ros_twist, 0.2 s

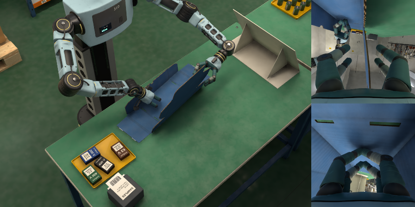R 440 13 825, 20 56 -80, -97 -2 -25, 0, tips 18 -7 130, 19 2 128, -19 5 131, -19 -5 131. L 541 223 941, 7 -95 -30, 98 12 -14, 57, tips 19 37 131, 19 -37 131, -19 -37 131, -19 37 131. Base. Camera 1423 -817 2500, -46 39 -80, 65 76 -1

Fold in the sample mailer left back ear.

right_twist: {linear: {x: 0.000, y: 0.000, z: 0.000}, angular: {x: 0.00, y: 0.00, z: 0.00}}
right_gripper: {position: 0.000}
right_thumb: {thumb_x: 0.000, thumb_y: 0.000, thumb_z: 0.000}
right_index: {index_x: 0.000, index_y: 0.000, index_z: 0.000}
right_middle: {middle_x: 0.000, middle_y: 0.000, middle_z: 0.000}
right_ring: {ring_x: 0.000, ring_y: 0.000, ring_z: 0.000}
left_twist: {linear: {x: -0.012, y: 0.101, z: 0.012}, angular: {x: 0.00, y: 0.00, z: 0.00}}
left_gripper: {position: 0.051}
left_thumb: {thumb_x: 0.000, thumb_y: 0.000, thumb_z: 0.000}
left_index: {index_x: 0.000, index_y: 0.008, index_z: 0.000}
left_middle: {middle_x: 0.000, middle_y: 0.008, middle_z: 0.000}
left_ring: {ring_x: 0.000, ring_y: -0.009, ring_z: 0.000}
cmd_vel: {linear: {x: 0.000, y: 0.000}, angular: {z: 0.00}}
